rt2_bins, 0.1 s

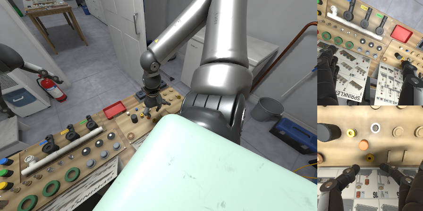R 319 -363 87, 0 0 -100, -27 -96 0, 40, tips 0 -30 145, 23 102 130, 0 27 147, -23 102 129. L 556 -67 363, 0 0 -100, 0 -100 0, 126, tips 0 76 145, 23 -74 147, 0 -74 147, -23 -74 147. Camera 95 -66 622, 33 -52 -79, -84 -54 0

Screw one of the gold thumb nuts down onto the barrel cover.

0 127 129 118 128 128 128 175 128 128 128 128 128 128 128 128 128 128 128 128 128 128 128 128 128 128 0 128 128 128 128 128 128 128 128 128 128 128 128
